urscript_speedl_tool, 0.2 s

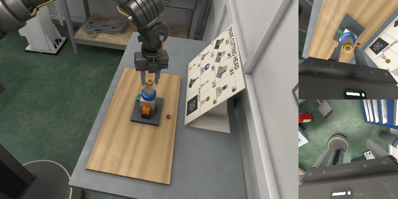R -354 412 -127, 0 100 0, -35 0 -94, 110. L 27 528 556, 0 100 0, 98 0 18, 39. Camera 719, 3 75 66, 100 -5 0

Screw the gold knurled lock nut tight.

speedl(in_tool([0.000, 0.000, 0.000, 0.00, 0.00, 0.00]), a=5) # right
rq_move(0) # right
speedl(in_tool([0.004, -0.001, 0.001, 0.00, 0.01, -2.10]), a=5) # left
rq_move(164) # left
